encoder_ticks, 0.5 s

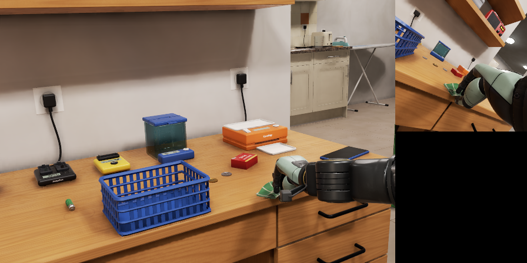R joints 26 78 14 16 -76 -35 86, 541 -357 15, 28 -51 -82, 40 -71 58, 7, tips 16 34 124, 21 56 126, 4 57 126, -13 54 122. Torso joints 478. Camera 454 506 376, 30 -92 -24, -95 -30 -5
2342,2934,14,16,1180,1655,3021,7,16,34,124,21,56,126,4,57,126,-13,54,122,478

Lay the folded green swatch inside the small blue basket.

2369,3033,23,25,1473,1604,2724,0,15,44,124,21,47,125,4,47,125,-13,47,122,478
